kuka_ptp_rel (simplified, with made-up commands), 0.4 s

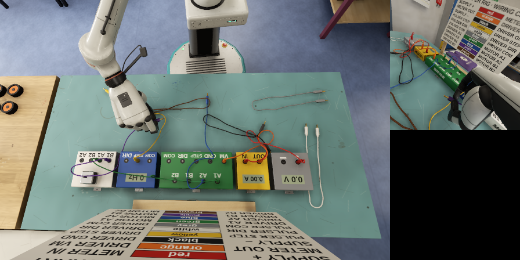R joints 36 38 82 -111 -59 116, 707 -260 85, 6 20 -98, 96 25 11, 0, tips 25 54 155, 26 78 157, 9 64 89, -14 61 80, -31 59 73. Torso joints 495. Base. Camera 983 -98 774, -32 -2 -95, 7 100 -5

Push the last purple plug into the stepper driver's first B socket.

PTP_REL {A1 0.29, A2 -3.44, A3 -0.14, A4 3.90, A5 -2.68, A6 -10.59}
